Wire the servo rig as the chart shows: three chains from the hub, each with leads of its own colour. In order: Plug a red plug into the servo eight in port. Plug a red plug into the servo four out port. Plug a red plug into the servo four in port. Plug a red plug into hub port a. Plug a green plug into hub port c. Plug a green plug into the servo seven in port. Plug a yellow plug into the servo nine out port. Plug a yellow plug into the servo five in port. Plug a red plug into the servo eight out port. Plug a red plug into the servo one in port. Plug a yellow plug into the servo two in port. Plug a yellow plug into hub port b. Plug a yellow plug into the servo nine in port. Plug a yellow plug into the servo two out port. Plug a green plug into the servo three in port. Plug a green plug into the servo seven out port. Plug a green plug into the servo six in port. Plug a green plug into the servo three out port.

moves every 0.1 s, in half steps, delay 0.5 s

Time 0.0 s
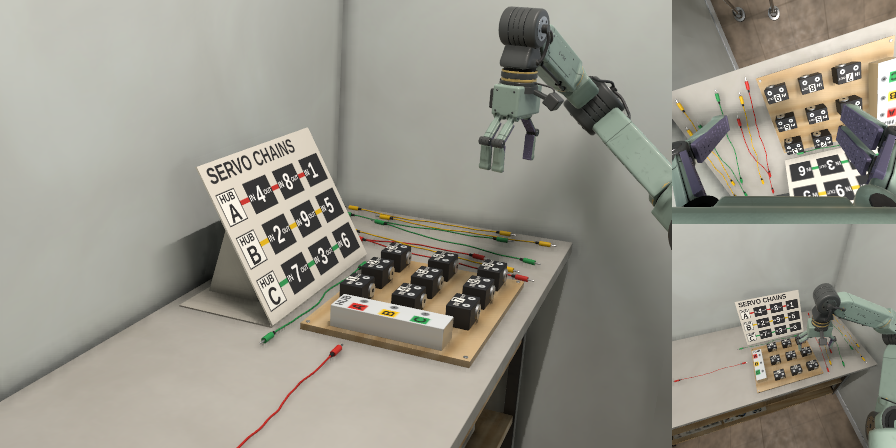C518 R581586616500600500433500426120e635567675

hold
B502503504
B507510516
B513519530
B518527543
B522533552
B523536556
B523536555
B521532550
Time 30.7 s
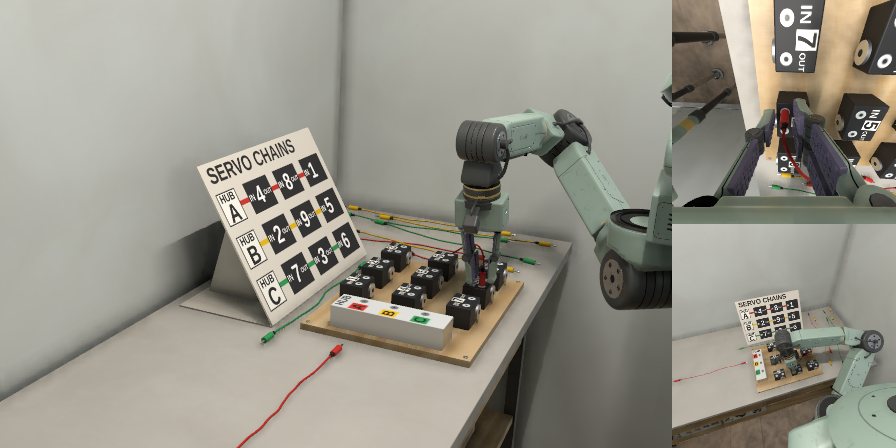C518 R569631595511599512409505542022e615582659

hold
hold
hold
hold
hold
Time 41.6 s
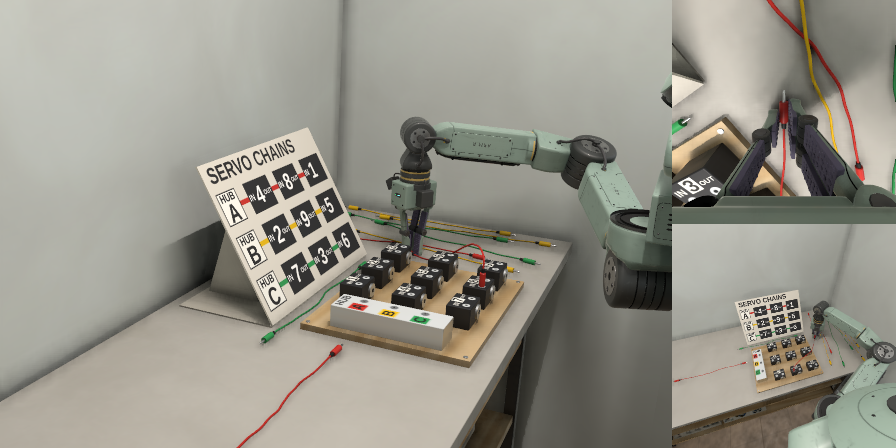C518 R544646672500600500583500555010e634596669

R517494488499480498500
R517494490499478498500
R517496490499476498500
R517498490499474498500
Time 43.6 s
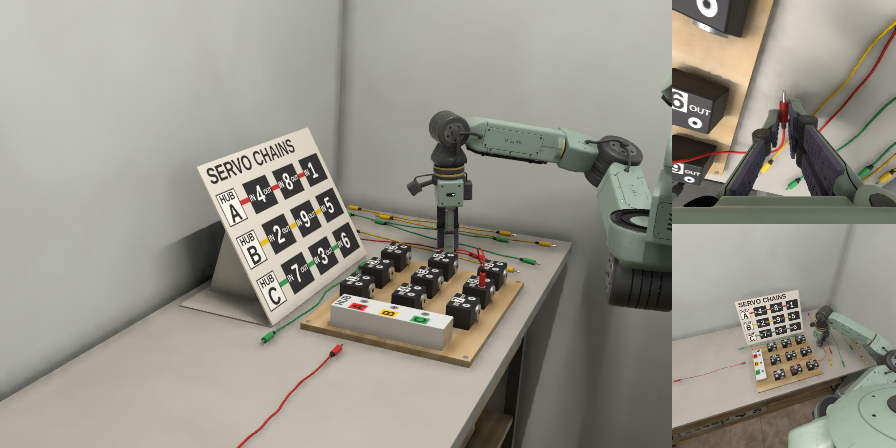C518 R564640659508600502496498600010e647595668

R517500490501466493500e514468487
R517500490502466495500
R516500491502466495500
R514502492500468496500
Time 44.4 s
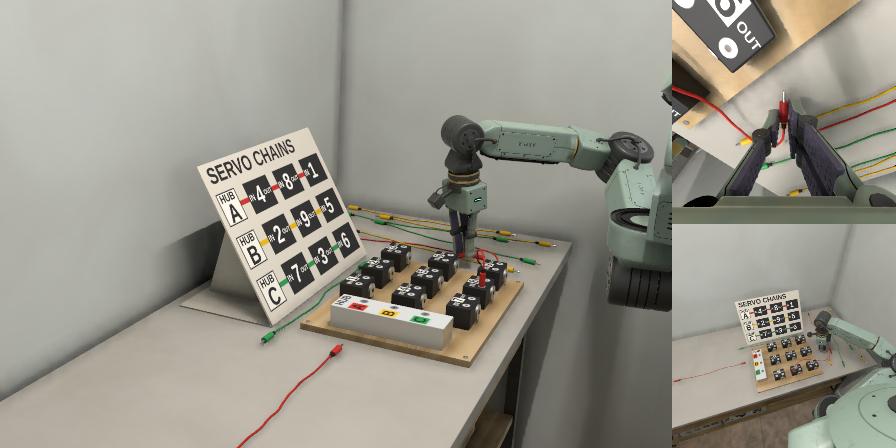C518 R572640655513599510447498585010e651593666

R510506493504476498500e517470484
R507506490504478498500
R505508491503480497500
R505510491503480497500
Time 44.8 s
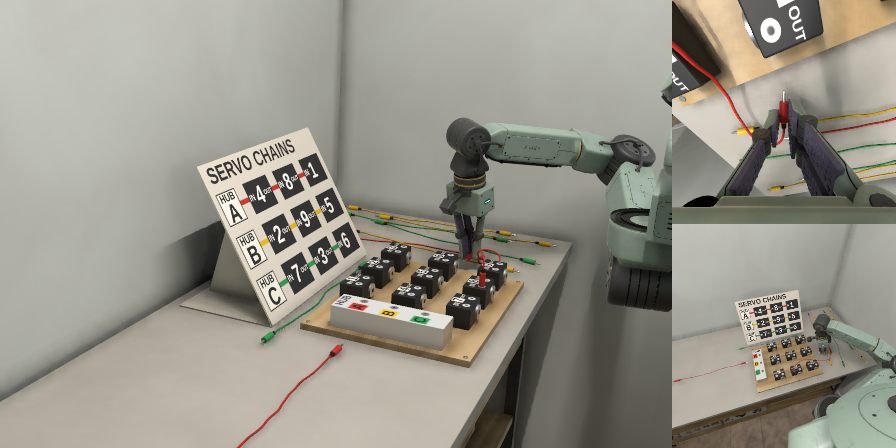C518 R575640653514598515428500569010e653595667

R505510491504480498500
R505510491504480498500
R506510493501484497500
R505506496501490497500
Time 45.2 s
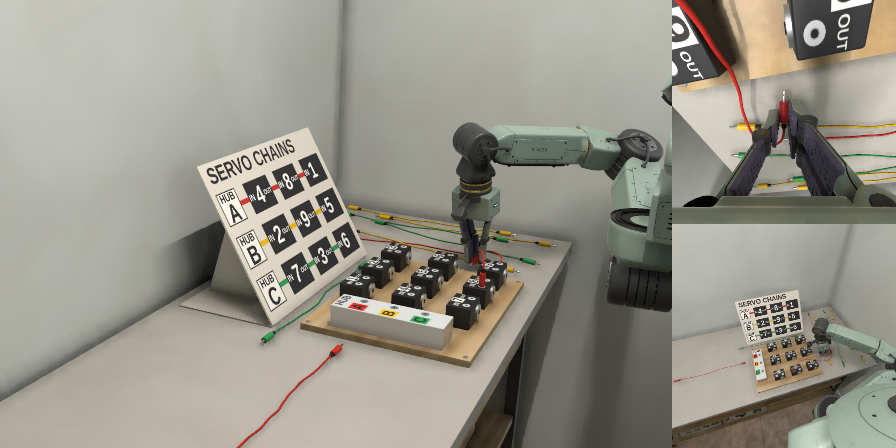C518 R577641651513597519418499557010e655591665

hold
R499500498
hold
hold
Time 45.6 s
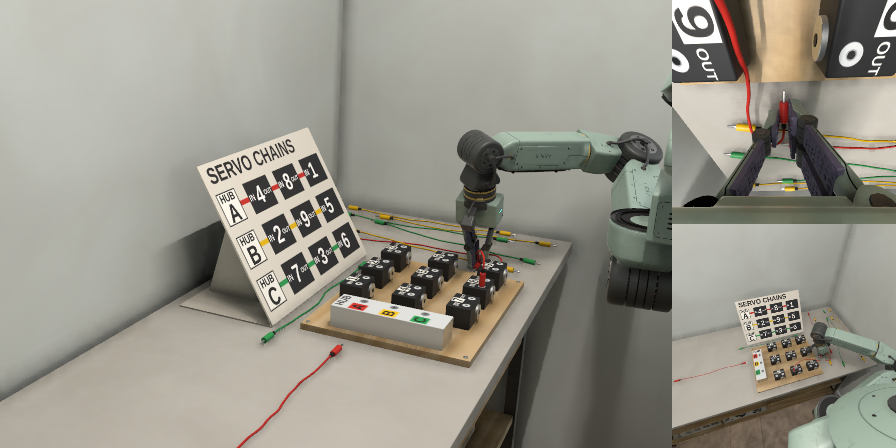C518 R578644650511597524410500544010e656593665

hold
R499502494499500503500
R497504488
R497504488
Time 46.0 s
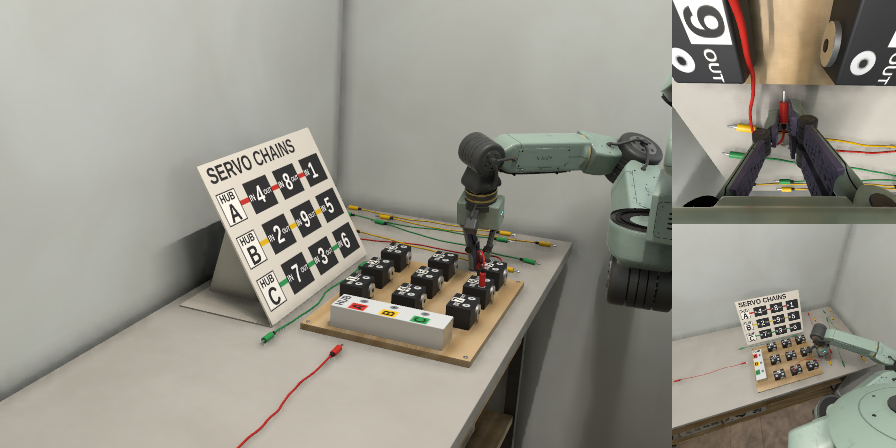C518 R578644649511596524409500542010e656593665

R496502491
R497498495496500502500
R498496496495500503500
R498492496493500503500
R496490495491500504500
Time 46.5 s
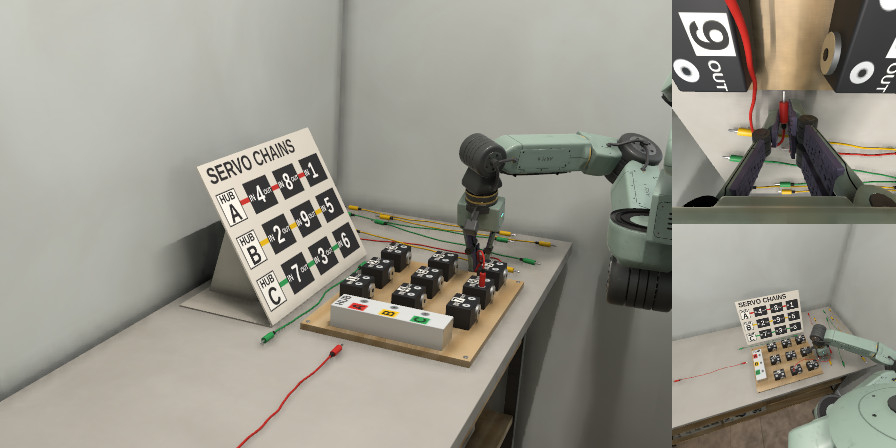C518 R577645647510597524409499542010e655593666

R494490492491500504500
R495490489491500504500
R494488487489500505500
R491488486487500506500
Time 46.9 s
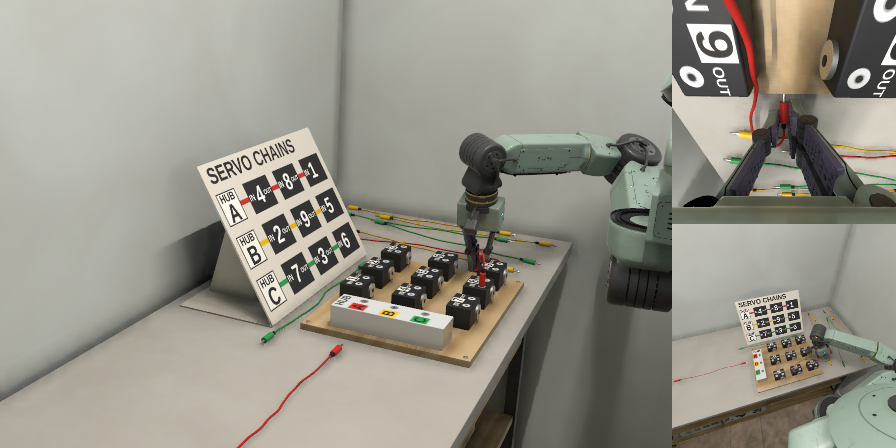C518 R577644647510597522409500542010e655594666

R491490484485498507500
R492494486487498506500
R495494489489500505500
R495494489489500505500
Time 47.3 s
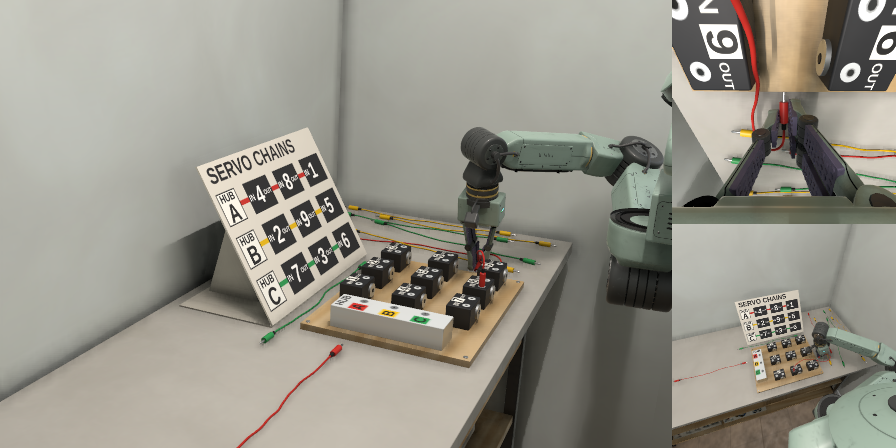C518 R577643646508598517409500542011e657595666

R495496489489500505500
R495496489491500504500
R495498489493500503500
R496500491493500503500
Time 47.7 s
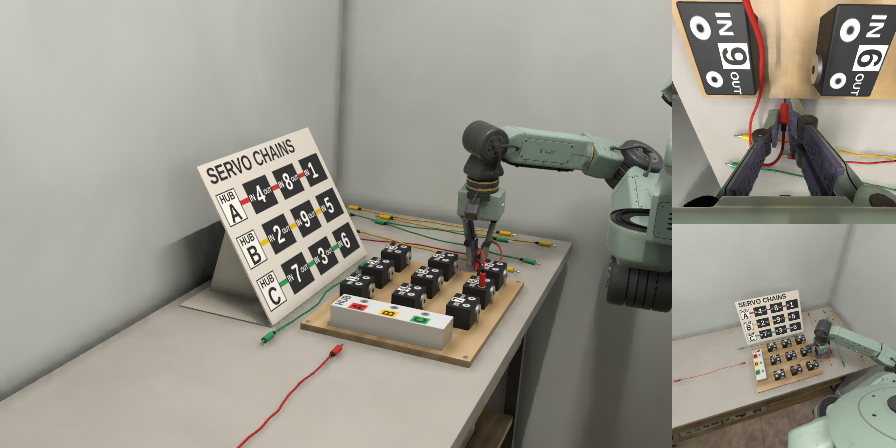C518 R576640644504600509409500542010e657597666

hold
R499502498
R499502498
hold
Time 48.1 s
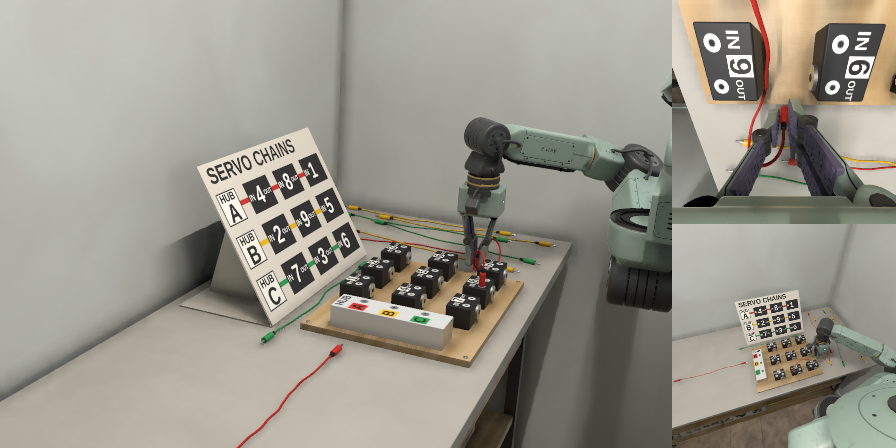C518 R575639642501600502409500542010e658600667

hold
R501498502
R502492504500500500495
R502478504
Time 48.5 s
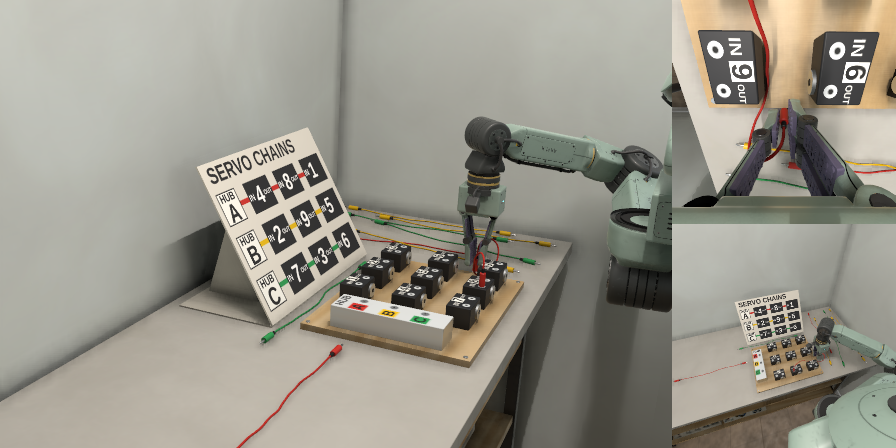C518 R574639641500600500409500542010e658601667

R501466502
R500458500
R497456499
R491450500e487468491
R487450500
